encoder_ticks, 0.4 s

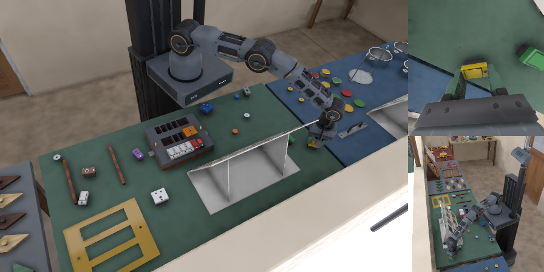R joints -23 78 39 0 64 80, 640 247 39, 0 0 -100, -84 -54 0, 44. Torso joints 568. Base. Camera 837 -615 919, -45 44 -78, 65 76 6
1785,2933,2487,2046,2773,2962,44,568,0,0,2048

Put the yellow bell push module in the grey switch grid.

1787,2814,2630,2046,2748,2926,34,568,0,0,2048
